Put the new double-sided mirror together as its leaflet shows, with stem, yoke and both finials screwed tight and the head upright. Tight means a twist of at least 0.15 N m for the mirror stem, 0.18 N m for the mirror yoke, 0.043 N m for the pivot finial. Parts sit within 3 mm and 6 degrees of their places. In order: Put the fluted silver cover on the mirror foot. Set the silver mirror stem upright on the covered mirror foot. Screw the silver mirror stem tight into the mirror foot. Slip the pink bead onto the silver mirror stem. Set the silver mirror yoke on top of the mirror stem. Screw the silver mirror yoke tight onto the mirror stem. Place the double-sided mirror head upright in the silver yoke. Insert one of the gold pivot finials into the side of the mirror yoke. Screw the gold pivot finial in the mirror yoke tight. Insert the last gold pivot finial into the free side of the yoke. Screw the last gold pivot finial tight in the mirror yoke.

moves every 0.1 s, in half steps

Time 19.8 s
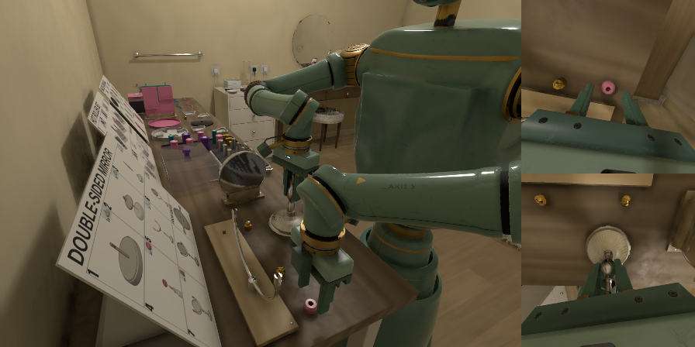C527 R525595396500600500445500583023e502546465 L528611334501600501543500410051e584530296

R502502500500610500500e500502500
R502502500500610500500e502506500
R502502500500608500500e500502500
R502502500500608500500e500500500
R502502500500610500500e500500500
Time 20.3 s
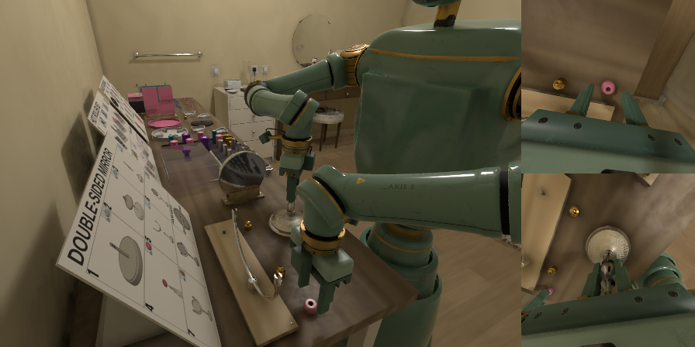C527 R524595396500600500544500590023e502546465 L528611334501600501543500410051e584530296

R502502500500608500500e500502500
R502502500500602500500
R502502500500562500500e504508500
R502502500500522500500
hold
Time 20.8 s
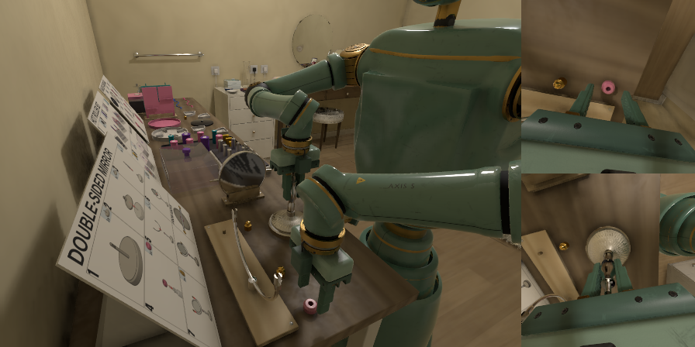C527 R524595396500600500591500542023e502547465 L528611334501600501543500410051e584530296

hold
R502502500500498500515
R502502500500490500511
R500500500500452500500
R500496502500414500500
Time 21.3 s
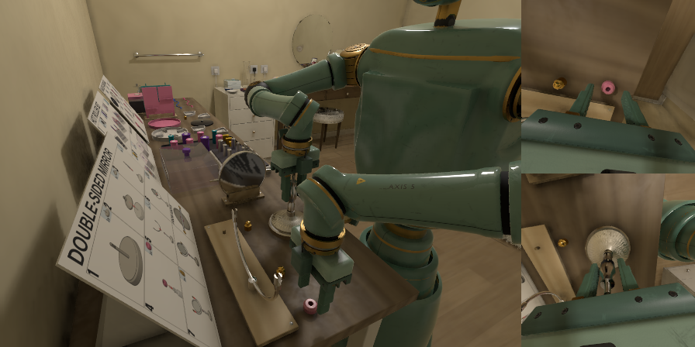C527 R524596396500600500583500556034e502545464 L528611334501600501543500410051e584530296

R500496502500398500500
R502498502500396500500
R502498502500396500500
R500496500500396500500
R500498500500396500500
